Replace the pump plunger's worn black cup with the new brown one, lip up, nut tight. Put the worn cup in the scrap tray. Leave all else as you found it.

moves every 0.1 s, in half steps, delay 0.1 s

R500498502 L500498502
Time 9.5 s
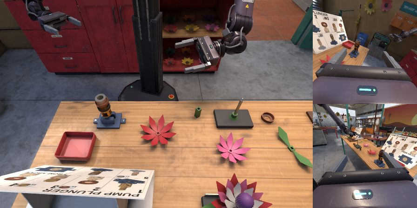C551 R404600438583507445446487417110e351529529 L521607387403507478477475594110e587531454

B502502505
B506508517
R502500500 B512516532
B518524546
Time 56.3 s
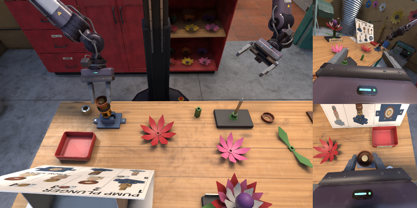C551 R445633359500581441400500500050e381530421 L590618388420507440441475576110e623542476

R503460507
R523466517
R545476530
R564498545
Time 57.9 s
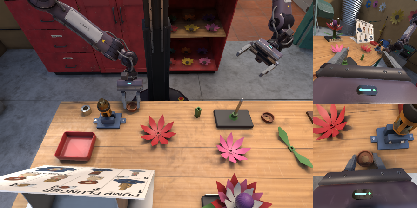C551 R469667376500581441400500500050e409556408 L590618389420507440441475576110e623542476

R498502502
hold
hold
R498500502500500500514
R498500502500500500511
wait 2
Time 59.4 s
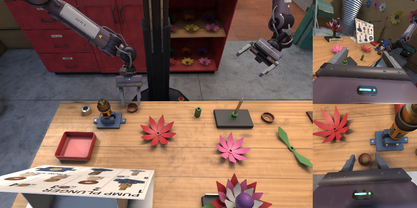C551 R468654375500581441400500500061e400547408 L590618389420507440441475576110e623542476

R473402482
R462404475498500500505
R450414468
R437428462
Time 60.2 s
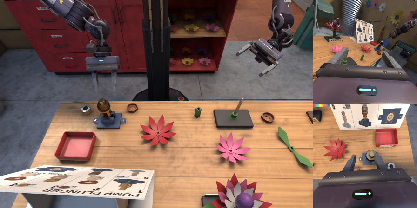C551 R447627361500580439400500500056e381529422 L590618389420507440441475576110e623543476

R485560493
R496540499498500502500e519516478
R499520504e511508486
R500506502
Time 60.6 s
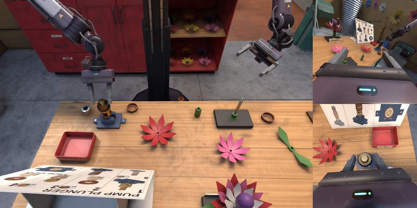C551 R445638359500579439400500500056e384533418 L590618388420507440441475576110e623542476

hold
hold
R498500502500500500477
hold
hold
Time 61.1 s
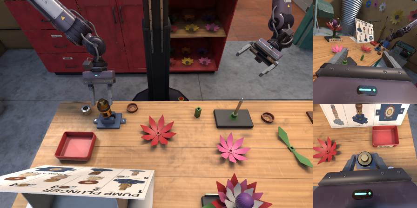C551 R445638359500579439400500500056e384533418 L590618389420507440441475576110e623542476

hold
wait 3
R499498504500500500492
hold
R498498502
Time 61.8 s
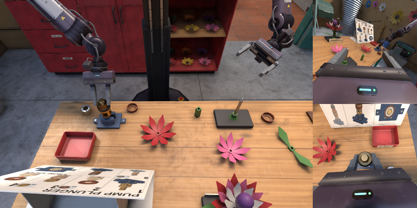C551 R445638359500579439400500500040e384533418 L590618389420507440441475576110e623542476

hold
R498490502
R497476503
R497458503
R497442503
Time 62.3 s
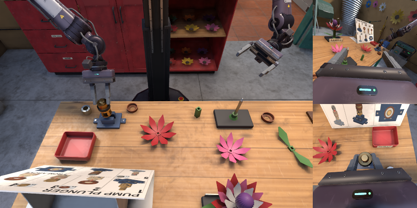C551 R445635359500579439400500500040e382531420 L590618388420507440441475576110e623542476

R493428503500502500500
R485416501500504500500
R470430495500508500500
R449462491500510500500
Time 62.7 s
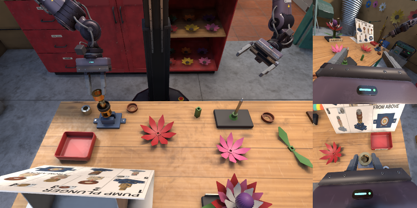C551 R442619359499579439400500502040e377523427 L590618389420507440441475576110e623542476

R434504485500512498500
R424540483500514500500
R427564488500514500500
R435574490498514500500e510516482
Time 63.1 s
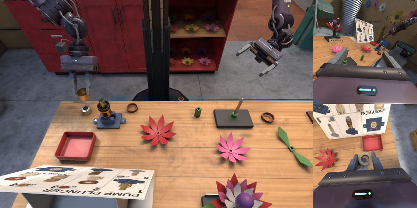C551 R428623355493580440401500512040e375523430 L589618389420507440441475576110e623543476

R444580492498514500500
R451584491500514500500
R458590495500516500500
R468592497500516500500
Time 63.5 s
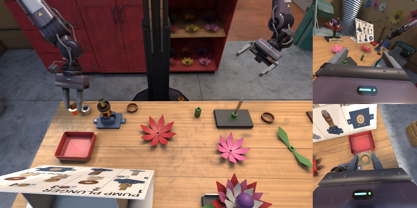C551 R415642353486580441403500523040e380531424 L589618389420507440441475576110e623542476

R477590501500512500500
R485580501500508500500
R493560503
R499536504
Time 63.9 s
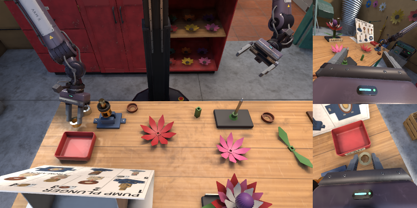C551 R411661352482580442405500531040e388542419 L589618388420507440441475576110e623542476

R499516504
R499506504
hold
R500500502500500500500
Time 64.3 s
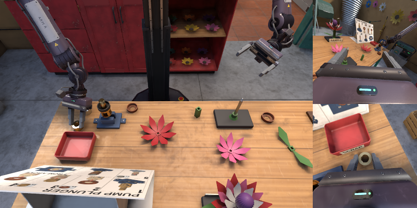C551 R411664352481579442405500531040e389543418 L590618389420507440441475576110e623542476

hold
hold
R500498502
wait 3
R498500500500500500514
R498500500500500500511
hold
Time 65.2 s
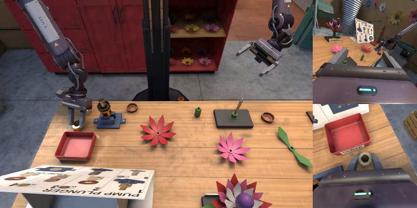C551 R411664352481580443405500531040e389543418 L590618389420507440441475576110e623542476

hold
hold
hold
R500496502
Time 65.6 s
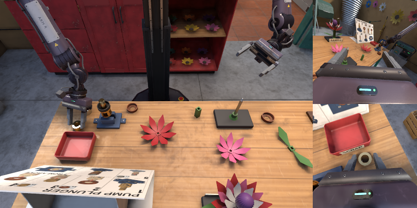C551 R411665352481580443405500531051e389543418 L590618388420507440441475576110e623542476

R499484504
R503466503498500500500
R514440503498496500500
R523420507500492500515
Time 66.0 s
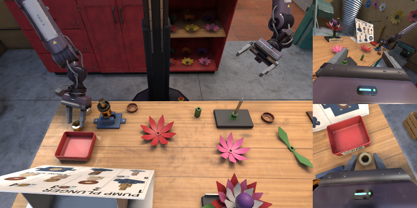C551 R412659352481579442405500530051e385539420 L590618389420507440441475576110e623542476

R533412507500488500500
R543412509498486500500
R551414511498484500500
R557418512500484500500
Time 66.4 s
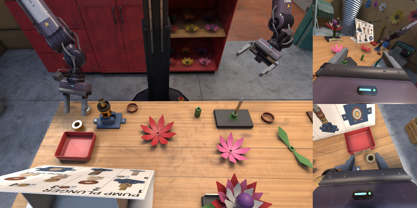C551 R420640354487579440402500521066e378529426 L589618389420507440441475576110e623542476

R563424514500484500500
R566434515498486500500
R568458515498486500500e507498487
R564490516500488500500e514508472
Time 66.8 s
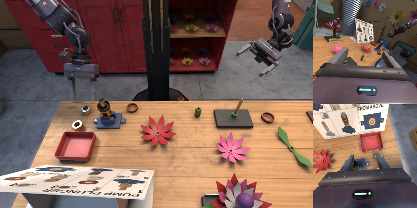C551 R434624357494578438400500510066e377525427 L590618389420507440441475576110e623542476

R550532513500488500500
R535566510498488500500
R517574506498492500500
R505566505
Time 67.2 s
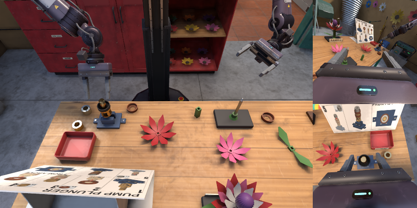C551 R444633359499578438400500501066e383532420 L590618388420507440441475576110e623542476

R499546504
R497524503
R499510504
hold
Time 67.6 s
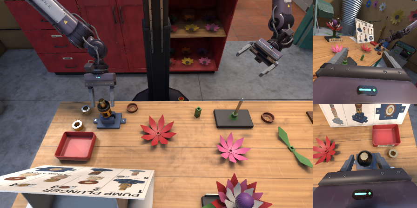C551 R445642359500578438400500500066e385536418 L590618389420507440441475576110e623542476

hold
R498498500500500500479
hold
hold
